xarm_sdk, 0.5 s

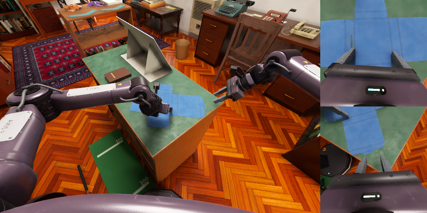R 608 -247 64, 12 56 -82, 98 -21 0, 40. L 554 40 17, 58 -10 -81, -18 -98 0, 110. Base. Camera 137 -2 548, 62 6 -78, 9 -100 -1
right.set_servo_cartesian([607.9, -247.3, 63.7, 179.8, -35.0, 78.2])
right.set_gripper_position(312)
left.set_servo_cartesian([554.1, 39.6, 17.0, 180.0, -36.2, -10.2])
left.set_gripper_position(850)
base.move(0.0, 0.0, 0.0)

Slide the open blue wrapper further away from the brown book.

right.set_servo_cartesian([607.8, -246.9, 62.9, 179.8, -35.1, 78.2])
left.set_servo_cartesian([544.9, 29.8, 9.4, 179.8, -35.2, -4.9])
